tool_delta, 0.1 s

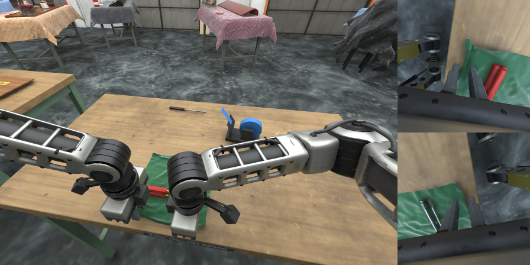R -20 446 155, 0 100 0, -17 0 -99, 20. L -158 446 183, 0 100 -1, 17 0 99, 19. Base. Camera 1324, 0 68 73, 100 0 0

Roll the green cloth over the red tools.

R499501502500500500500 L500500501500500500500 B500500500
